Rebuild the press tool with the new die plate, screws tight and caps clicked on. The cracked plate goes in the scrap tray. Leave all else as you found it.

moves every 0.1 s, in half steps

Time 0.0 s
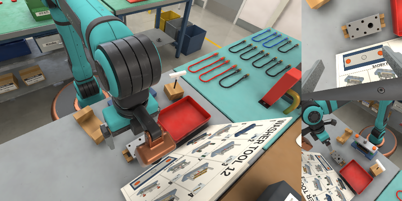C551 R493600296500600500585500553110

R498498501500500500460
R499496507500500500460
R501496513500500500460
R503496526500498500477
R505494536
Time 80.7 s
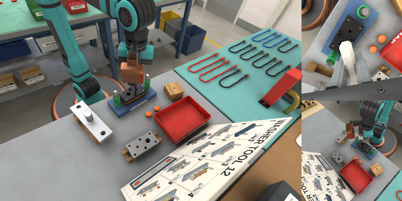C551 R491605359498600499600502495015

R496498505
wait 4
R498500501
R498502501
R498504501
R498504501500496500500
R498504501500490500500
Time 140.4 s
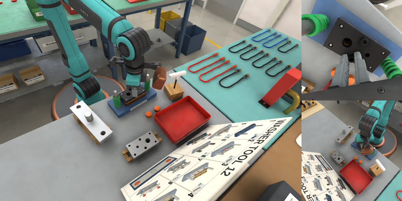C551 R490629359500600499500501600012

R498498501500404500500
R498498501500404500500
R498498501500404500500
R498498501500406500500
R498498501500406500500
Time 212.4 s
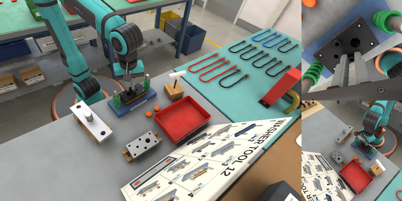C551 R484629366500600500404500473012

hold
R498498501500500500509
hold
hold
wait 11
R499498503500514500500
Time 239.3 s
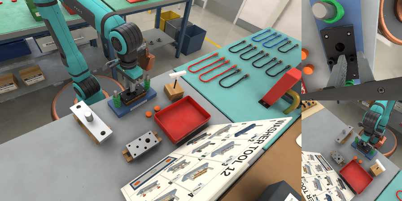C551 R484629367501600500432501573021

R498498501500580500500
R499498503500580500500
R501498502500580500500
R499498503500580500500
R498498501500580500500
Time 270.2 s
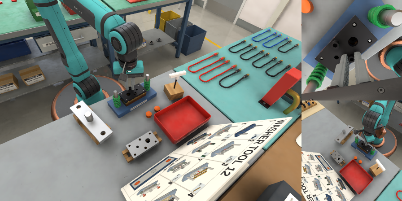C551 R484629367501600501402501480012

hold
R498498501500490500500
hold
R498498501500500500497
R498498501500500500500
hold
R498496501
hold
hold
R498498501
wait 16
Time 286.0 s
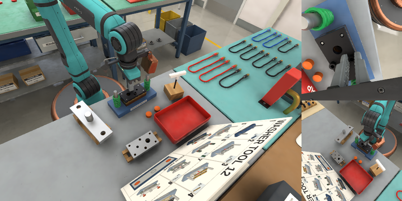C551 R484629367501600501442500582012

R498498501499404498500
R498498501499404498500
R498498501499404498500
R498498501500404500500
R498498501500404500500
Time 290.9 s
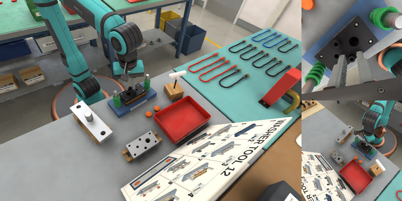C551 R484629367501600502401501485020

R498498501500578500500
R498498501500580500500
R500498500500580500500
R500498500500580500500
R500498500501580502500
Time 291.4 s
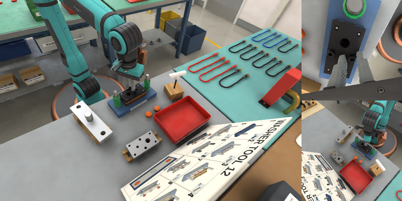C551 R484629367501600501409501541020

R498498501501580502500
R498498501500580500500
R497498502500580500500
R497498502500580500500
R499498503502580499500
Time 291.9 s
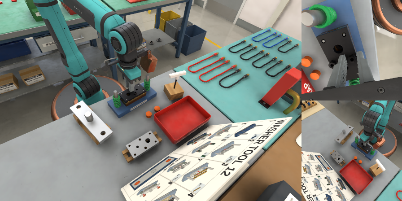C551 R484629367501600501447500585020

R499498503500580500500
R501498502500580500500
R498498501500580500500
R500498500500580500500
R498498501500580500500
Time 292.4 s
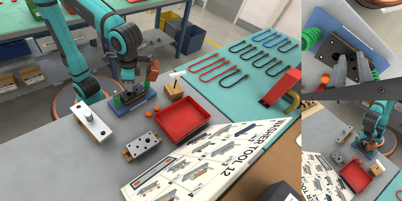C551 R484629367502600501502499600020

R498498501500580500500
R498498501500580500500
R498498501501580502500
R499498503501578502500
R499498503501578502500
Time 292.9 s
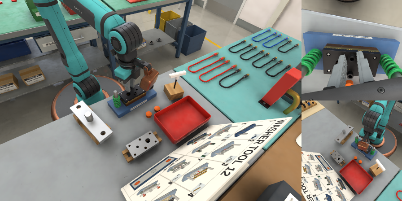C551 R484629366501600501557499582020

R499498503500580500500
R498498501500580500500
R498498501500580500500
R498498501500570500500
R498498501500546500500
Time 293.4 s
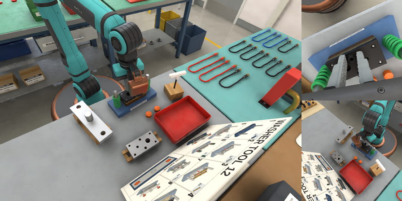C551 R484629366501600500592499538020

R499498503500522500500
hold
hold
R498498501
hold
hold
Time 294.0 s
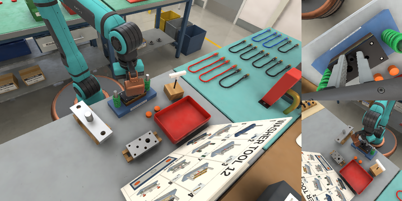C551 R484629367501600500596499529020

R498498501500500500496
hold
R498498501500500500496
hold
R498498501500500500497
hold
R498498501500500500497
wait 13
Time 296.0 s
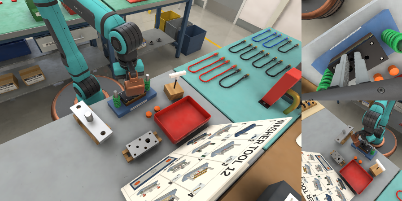C551 R484629367501600500596499529012

R498498501498488501500
R498498501498458501500
R498498501497426499500
R498498501499404498500
R498498501499398498500
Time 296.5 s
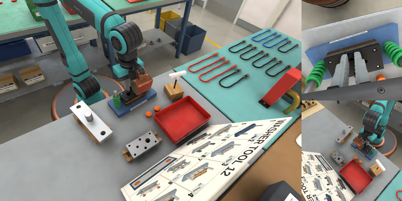C551 R484629367501600500576499565012

R498498501500396500500
R498498501500396500500
R498498501499396498500
R498498501499398498500
R498498501499398498500
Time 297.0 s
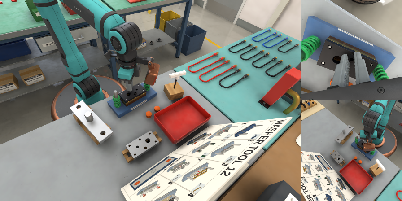C551 R484628367502600500512499599012

R498498501500398500500
R498498501500396500500
R498498501499396498500
R498498501499396498500
R498498501499398498500
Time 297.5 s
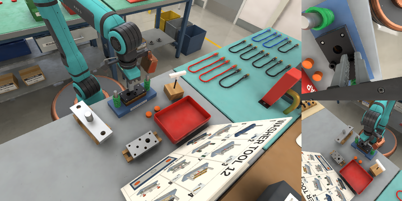C551 R484628367502600501441500581012

R498498501500398500500
R498498501500398500500
R498498501499396498500
R498498501499396498500
R499498503499396498500
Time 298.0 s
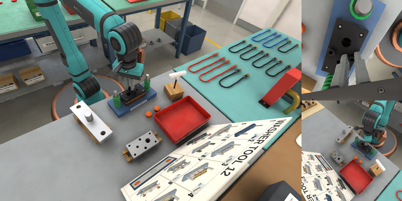C551 R484628367502600502402501519012

R499498503498398501500
R499498503498410501500
R498498501500440500500
hold
R498498501500492500500
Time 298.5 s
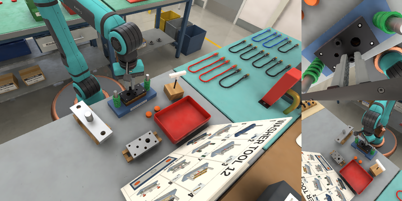C551 R484628367501600502404501471012

hold
hold
hold
hold
R498496501
hold
hold
R498498501
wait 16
R498498501500500500508
hold
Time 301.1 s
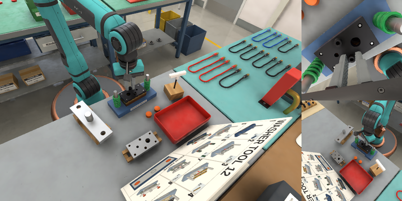C551 R484628366500600502404501471020

hold
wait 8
R499498503500514500500
R499498503500538500500
R499498503500562500500
R498498501500576500500
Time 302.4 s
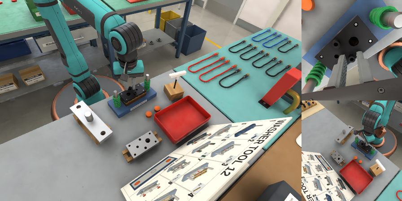C551 R484628367501600502401501487020

R498498501500580500500
R498498501500580500500
R500498500500580500500
R500498500500580500500
R500498500501580502500
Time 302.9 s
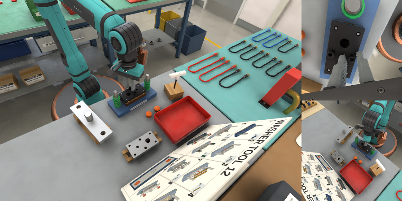C551 R484628367501600502410501543020

R498498501501580502500
R498498501502580499500
R497498502500580500500
R497498502500580500500
R499498503500580500500
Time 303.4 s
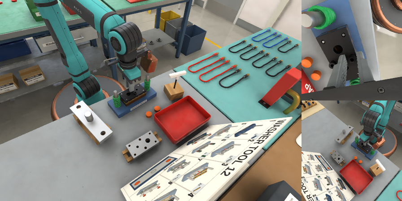C551 R484628367501600502449499586020

R499498503500580500500
R499498503500580500500
R498498501500580500500
R500498500500580500500
R500498500500580500500
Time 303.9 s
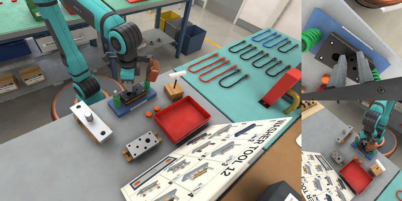C551 R484628367502600501499499600020

R498498501500580500500
R498498501501580502500
R497498502501580502500
R498498501501578502500
R499498503500578500500
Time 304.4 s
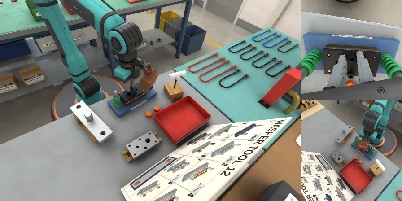C551 R484628367501600501559499581020

R499498503500580500500
R499498503500580500500
R498498501500580500500
R498498501500566500500
R498498501500542500500
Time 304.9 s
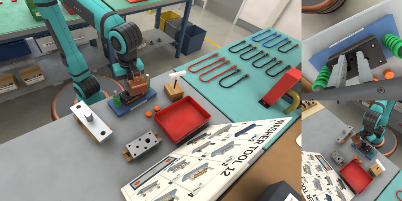C551 R484628367502600500593499537020

hold
hold
hold
hold
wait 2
R500498500500500500496
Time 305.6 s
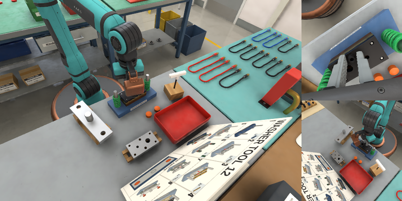C551 R484628367501600500596499529020

hold
R498498501500500500496
hold
R499498503500500500497
hold
R499498503500500500497
hold
R498498501
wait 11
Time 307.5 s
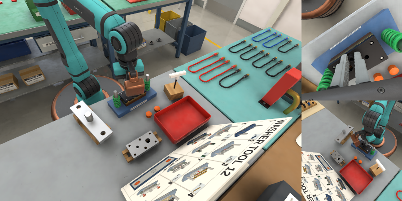C551 R484628366501600500596499529012

R498498501500482500500
R498498501500450500500
R499498503500420500500
R499498503499402498500
R499498503499398498500
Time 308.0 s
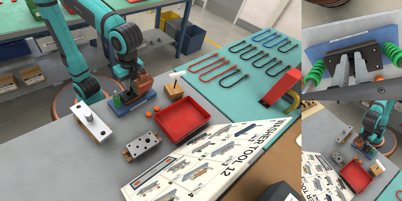C551 R484628366501600500574499567012

R499498503499396498500
R498498501499396498500
R498498501499396498500
R498498501499398498500
R498498501499398498500
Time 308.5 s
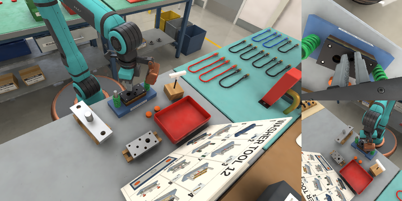C551 R484628367502600501509499600012

R498498501499398498500
R498498501499396498500
R498498501500396500500
R498498501500396500500
R498498501500398500500
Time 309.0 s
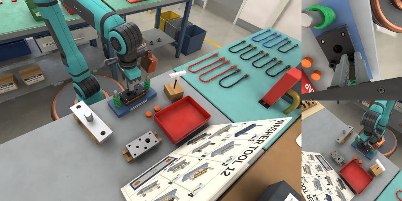C551 R484628367502600502438499579012

R498498501499398498500
R498498501499398498500
R498498501499396498500
R498498501497396499500
R498496501497396499500
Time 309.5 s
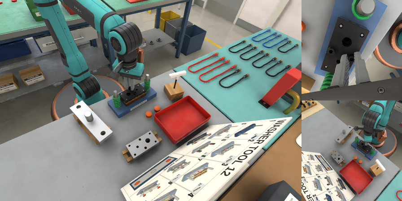C551 R484628367501600502401501516012

R498496501497398499500
R498498501500416500500
R498498501500446500500
hold
hold
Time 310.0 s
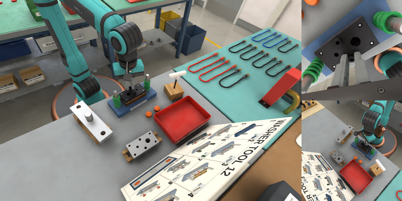C551 R484628367501600502404501470012

hold
hold
R498498501500500500500
R498496501
hold
hold
R498496501
R498494501
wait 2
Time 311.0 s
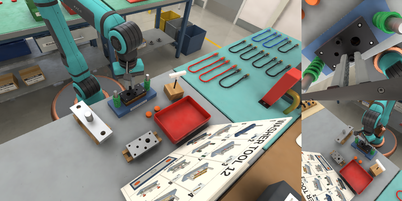C551 R484628367501600502405501470012

R499496503
hold
R499494503
hold
hold
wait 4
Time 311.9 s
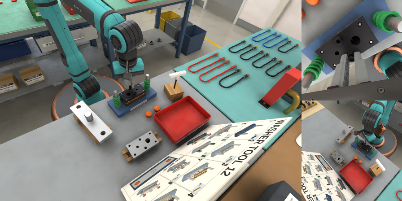C551 R484627367501600502405501470012

R500500500500500500494
R500502500500500500494
R500504500500500500494
R500504500500500500515
R498502501500500500512
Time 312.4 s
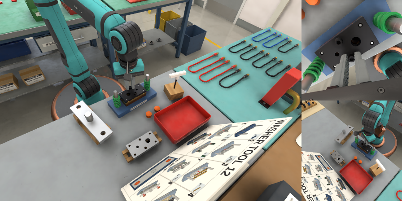C551 R484628367500600502405501470023

hold
R498498501
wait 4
R498494501499502498500
R498488501497504499500
R498480501497508499500
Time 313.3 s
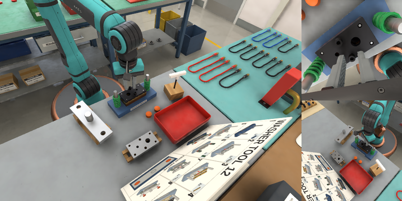C551 R484627366501600502404501471024

R498474501498510501540
R498470501498516501540
R500468500498520501540
R502476499500528500529
R502484499504534500500
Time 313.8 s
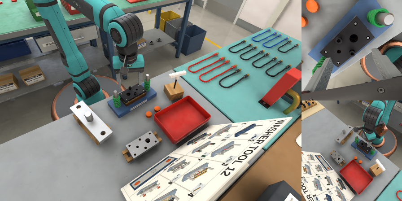C551 R484622366500600501401500485074

R503492498506540499500
R502496496506542499500
R502498496505542497500
R502500496505542497500
R502498496505542497500
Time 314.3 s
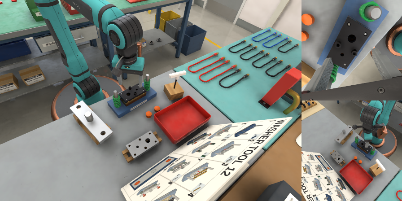C551 R485621365503600505401502515074

R504498495506542499500
R504498495508542498500
R504498495508542498500
R502498496505542497500
R502498496505542497500
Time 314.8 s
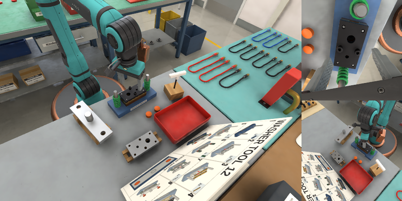C551 R486621364506599508410502544074

R502498496505542497500
R504498495506542499500
R504502495506542499500
R503508498505538497500
R502514499504532495500
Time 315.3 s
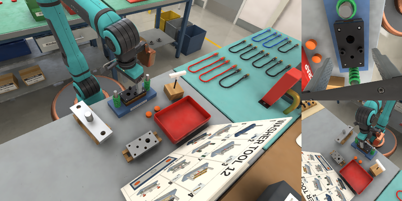C551 R487622363510599510427500569074

R501520502504524495500
R501518502504518495500
R501516502502512496500
hold
hold
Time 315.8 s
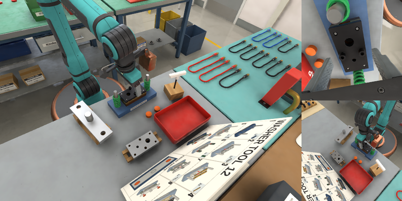C551 R488626363514598511435500576074

hold
hold
R498500501500500500496
R499504503
R499508503
R499512503
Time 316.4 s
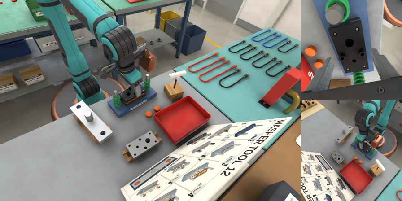C551 R487626363514598511435500576070

R499512503
R498512501
R498512501
R497514502
R498514501
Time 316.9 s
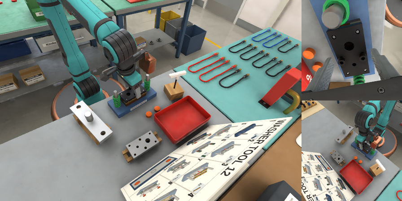C551 R487630363514598511435500576070

R498512501
R498508501
hold
hold
hold
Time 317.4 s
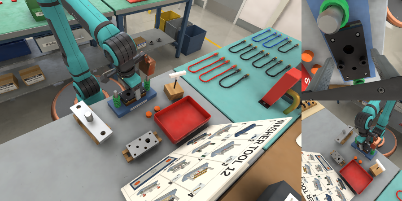C551 R487632363514598511435500576070

R501498502500502500460
R501498502500502500460
R498498501500500500460
R498498501500500500490
R498498501500500500490
R498498501500500500490
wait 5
R498494501
R498492501
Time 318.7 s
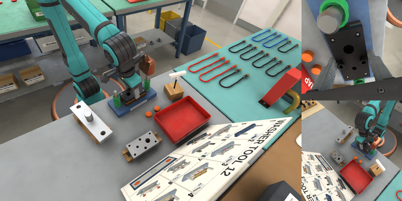C551 R487632363514598511436500577056

R499490503
R499486503
R499484503
R498484501
R498484501
R498480501
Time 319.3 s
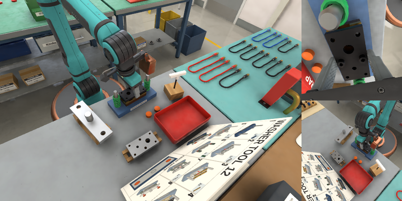C551 R487630363514598511436500577056

R498498501
hold
hold
hold
hold
hold
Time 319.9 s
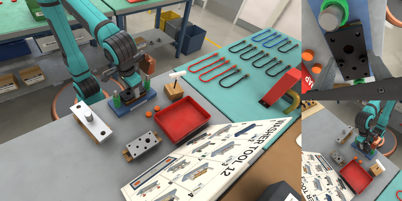C551 R487631363514598511436500577056

R498498501
hold
R499500503
R499500503500500500514
R498500501500500500510
R498498501
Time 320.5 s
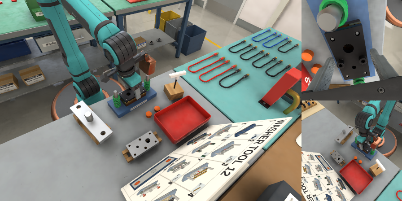C551 R487631363514598511436500577066

hold
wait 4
R498494501
R498490501
R498480501
R500474500
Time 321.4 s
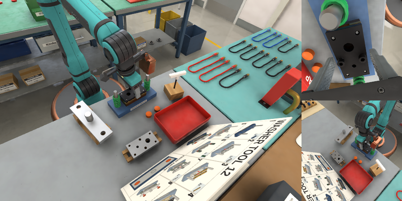C551 R487629363514598511436500577066

R500468500
R502466499498500501460
R506470494493500508460
R509478488487500517466
R512490484482500522500
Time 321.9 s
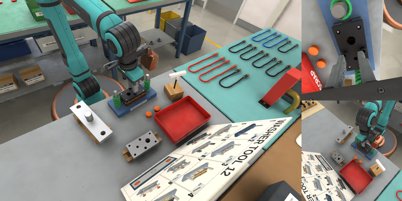C551 R488624362510599508436500577024

R512498484484500521500
R509504488489500513500
R505506493
R502504496
hold
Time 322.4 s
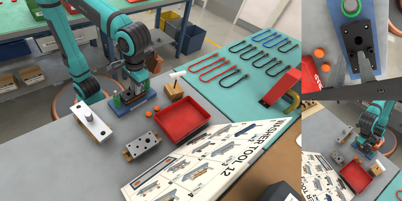C551 R490625360501600501436500577024

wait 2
R498500501500500500503
R498502501
R498506501
R497508499498500501495
R497512499
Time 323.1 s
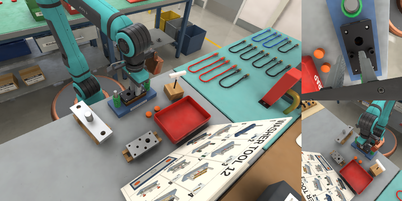C551 R490626359500600501436500577022

R497512499
R498512501
R498510501
R498506501
hold
